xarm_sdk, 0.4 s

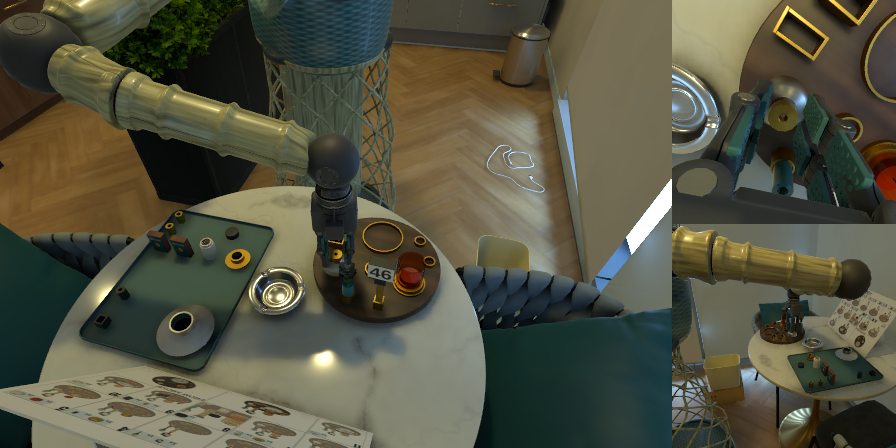R 678 -134 824, -1 0 -100, 22 98 0, 31. Camera 1169 -229 1431, -68 13 -72, 22 98 -3
arm.set_servo_cartesian([677.9, -133.6, 823.6, 179.9, -0.7, 167.6])
arm.set_gripper_position(238)

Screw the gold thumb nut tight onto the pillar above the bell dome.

arm.set_servo_cartesian([677.5, -134.2, 822.7, 179.5, -0.6, 202.2])
